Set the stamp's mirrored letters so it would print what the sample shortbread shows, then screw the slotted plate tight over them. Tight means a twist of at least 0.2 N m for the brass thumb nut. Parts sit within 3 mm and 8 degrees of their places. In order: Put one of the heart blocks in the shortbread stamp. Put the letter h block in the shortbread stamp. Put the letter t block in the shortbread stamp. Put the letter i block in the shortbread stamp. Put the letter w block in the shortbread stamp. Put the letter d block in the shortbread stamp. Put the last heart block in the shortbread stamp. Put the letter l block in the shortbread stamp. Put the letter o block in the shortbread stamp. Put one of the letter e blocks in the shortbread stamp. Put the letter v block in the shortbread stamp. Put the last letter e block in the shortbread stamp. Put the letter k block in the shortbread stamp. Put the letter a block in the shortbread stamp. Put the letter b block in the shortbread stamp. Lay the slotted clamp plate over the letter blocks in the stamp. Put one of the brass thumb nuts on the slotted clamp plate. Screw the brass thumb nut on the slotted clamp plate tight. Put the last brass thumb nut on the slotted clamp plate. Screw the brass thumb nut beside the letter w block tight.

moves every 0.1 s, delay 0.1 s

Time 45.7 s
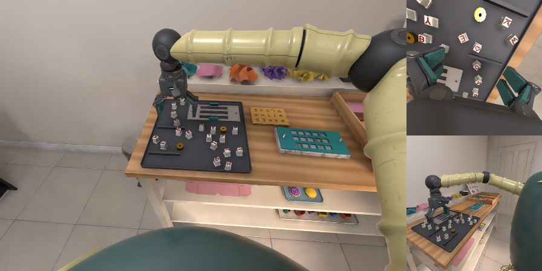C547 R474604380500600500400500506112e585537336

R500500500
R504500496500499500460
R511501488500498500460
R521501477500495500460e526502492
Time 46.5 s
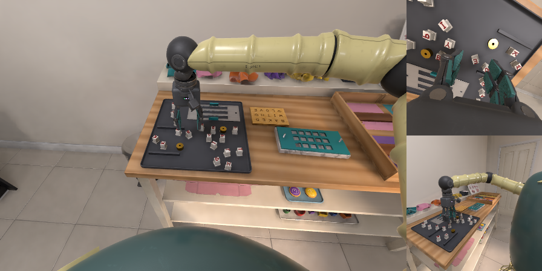C547 R491605361500600501401500485025e607537327

R541505454499483500500
R534510463499487499500e538510480
R522514475499493499500
R511513488
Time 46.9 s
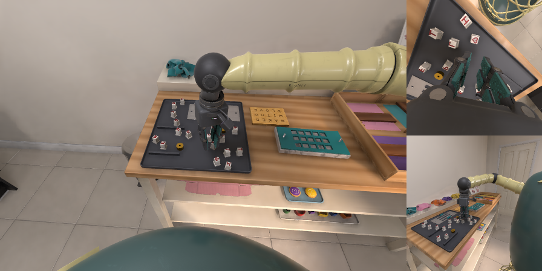C547 R504608346499600501405500468024e622541319

R504506496
hold
hold
hold
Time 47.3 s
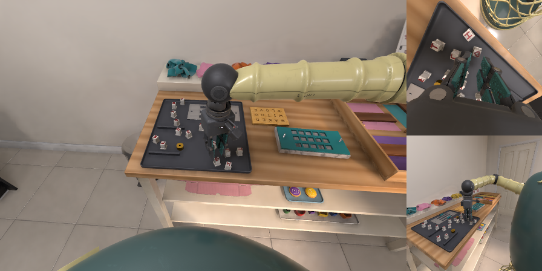C547 R507610344500600500406500467024e624541318

R501507496500499500500
R502514493
R501517495
R500514499
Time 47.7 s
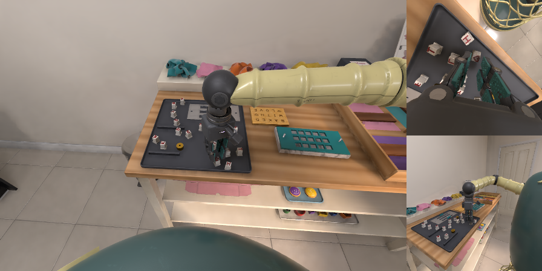C547 R507615342500600500406500466024e624544318

R499508500
R500502500500500500486
hold
hold
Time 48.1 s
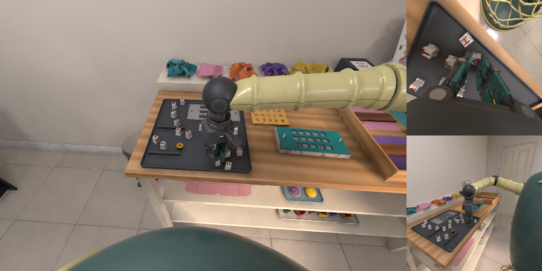C547 R507617342500600500406500466015e624545319

hold
R499498500
R499490500500500500494
R501479501
R509465503500503500500
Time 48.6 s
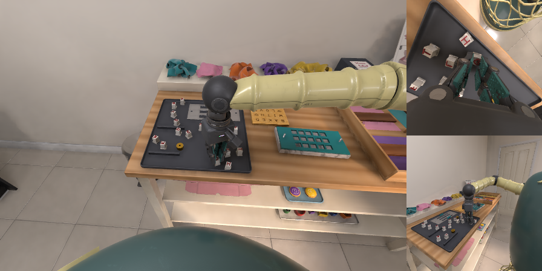C547 R507614342500600500406500466015e624542318

R520459505499509500500e515482482
R534469509499521500500
R545485512500531500500
R548495513500537500500
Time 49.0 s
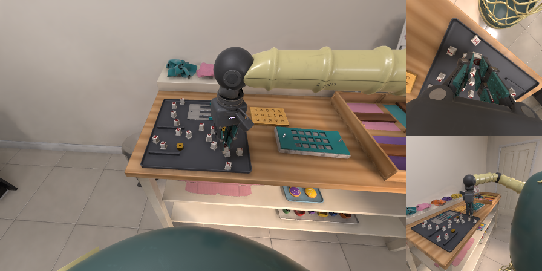C547 R518600345500600500401500488015e635536307

R546498511500538499500
R543499511500538499500e525497472
R542500511500538499500
R543501511500538500500
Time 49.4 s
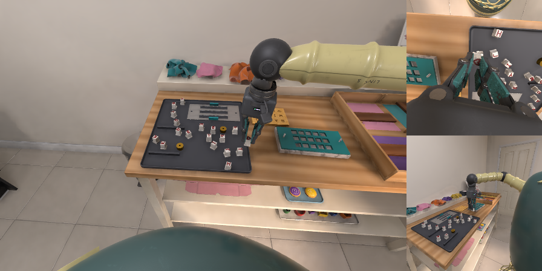C547 R538599350500600500410500544015e646534294

R543501512500538500500
R543499512500538499500
R544499512500538499500e516500475
R544500512500538499500e516502476
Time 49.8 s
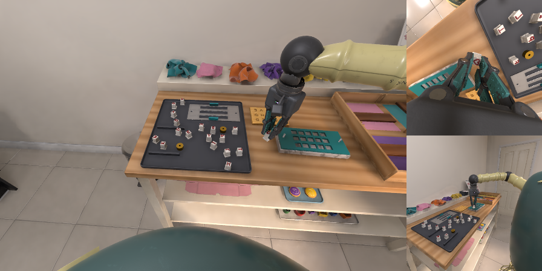C547 R557600355500600500449500586015e654534282

R545501512500537500500
R548503512500534500500
R549508512500530499500
R537516509500518499500
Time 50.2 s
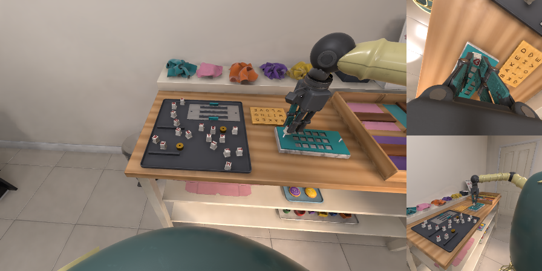C547 R578601360499600500500500600015e661535272

R521523506500507499500
R507522503
R501515501
R499507500501500500500
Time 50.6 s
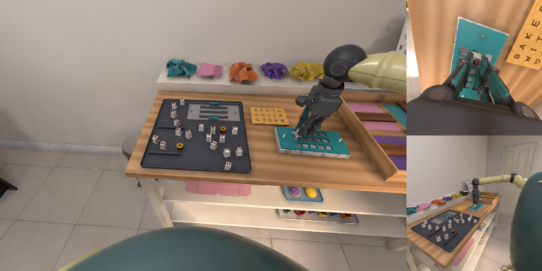C547 R586609362500600499512501599015e662538271

hold
hold
R499500500
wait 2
R500501500
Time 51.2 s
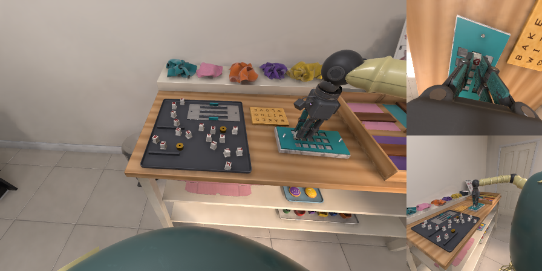C547 R586611362500600500512500599015e663539271

R499503500
R499504500
R500504500e501505501
R500504500
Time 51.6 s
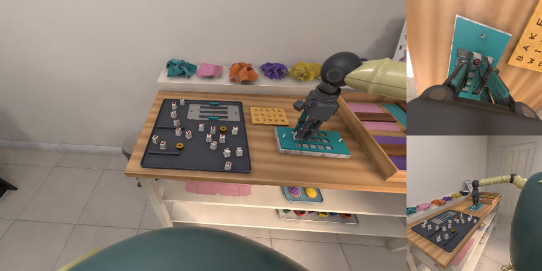C547 R586612362500600500512500599015e663540271

R500505500
hold
hold
R499501500500500500515
R499501500500500500505
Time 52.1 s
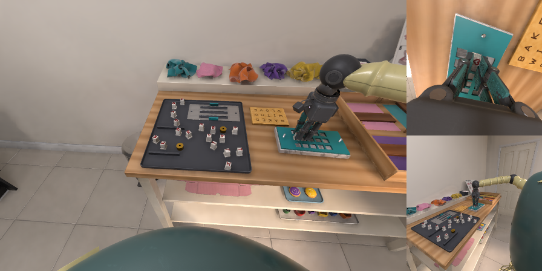C547 R586613362500600500512500599015e663541271

hold
hold
R500498500
R500493500
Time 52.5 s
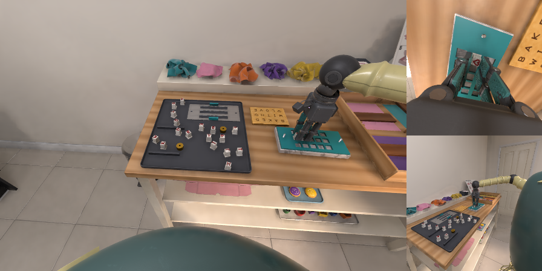C547 R586614362500600500512500599020e663541271

R499488500
R499484500
R498482499
R490483495
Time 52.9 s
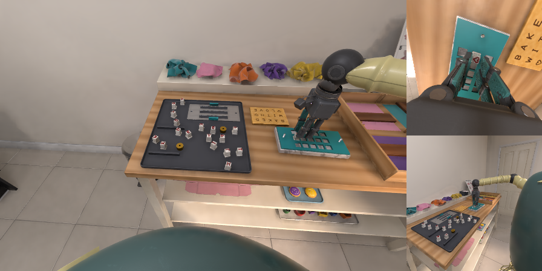C547 R586607362500600500512500599020e662538270

R478486490
R463491483500502500500
R452496478499503500504e488491516
R446499475499503500500e486491520
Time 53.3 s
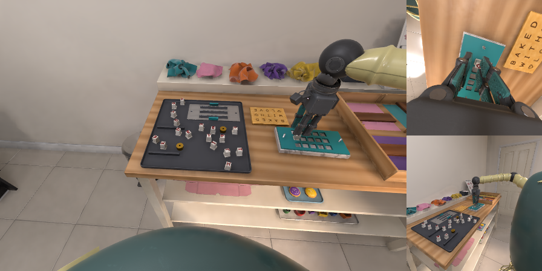C547 R574603357500600500514500599021e659533274

R446501475500504500500
R446500474500505500500
R446499474500504501500
R446500475499504501500
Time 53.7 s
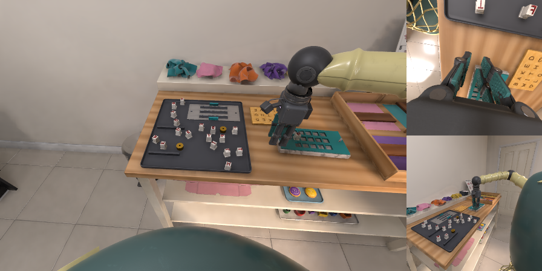C547 R551603346501600501520499598024e650527284

R446501475499504501500e471488530
R449506477500504500500e470491531
R454513480500503501500
R469517486
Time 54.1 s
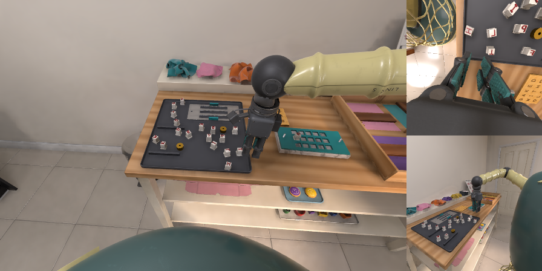C547 R528605335501600500526499597024e637522297

R484518493
R495512497
hold
R499500500
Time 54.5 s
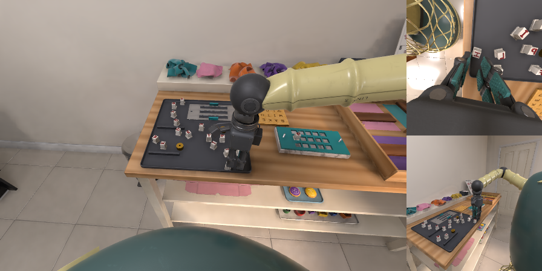C547 R522611332500600500526500597024e634523301

hold
R500501500500501500500
R498507501
R495513502
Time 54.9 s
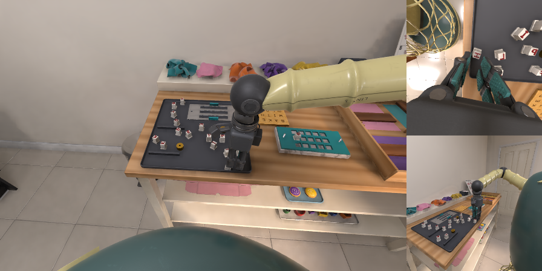C547 R522611332500600500527500596024e634524302

R496515502
R498513500
R500507499
R500502500500500500486
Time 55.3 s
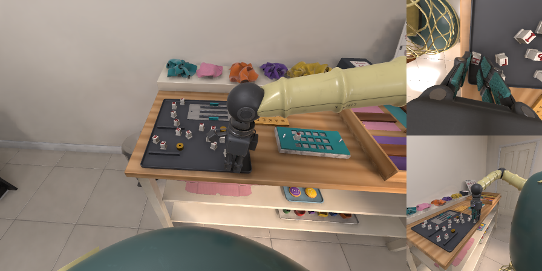C547 R521617333500600500527500596024e632526304

hold
hold
hold
R499498500
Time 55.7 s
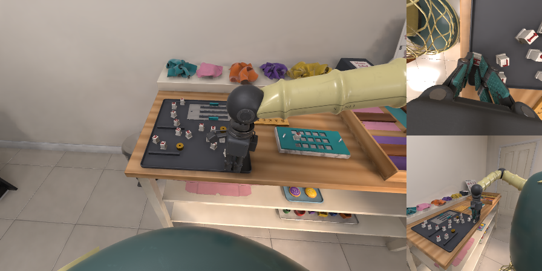C547 R521617333500600500527500596015e632526304

R499490499500500500494
R501479500
R510465504
R522458509e518489474
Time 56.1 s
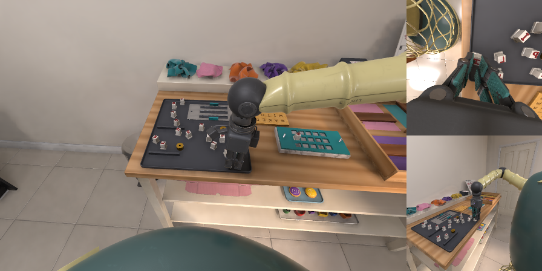C547 R522608334500600500527500596015e634521300

R538468515500498500500e528500469
R551484521500497500500e532510468
R558496524499496499500e534516468
R559500523500496499500
